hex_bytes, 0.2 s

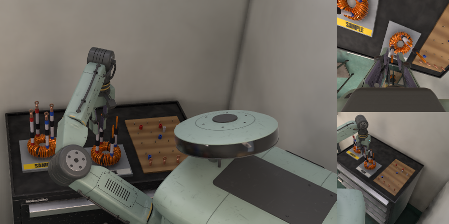R -119 1087 1488, 0 100 0, 82 0 58, 22. Base. Camera 1244, 6 56 83, 99 -10 0

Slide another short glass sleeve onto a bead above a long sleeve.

8A581464F800800800D21800800800
